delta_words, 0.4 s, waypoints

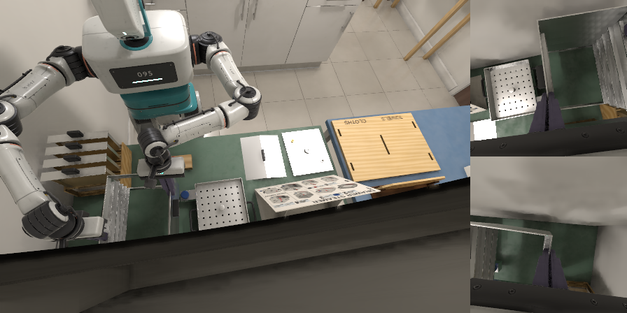R -365 783 39, 1 100 -8, -100 0 -9, 3. L -166 782 190, 3 97 -25, -100 0 -10, 3. Base. Camera 1056, 7 92 39, 100 -8 0

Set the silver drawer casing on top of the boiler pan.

R right 1 up 3 away 1 tipaway 0 close 3 L left 1 up 3 tipaway 0 close 2 B500500502
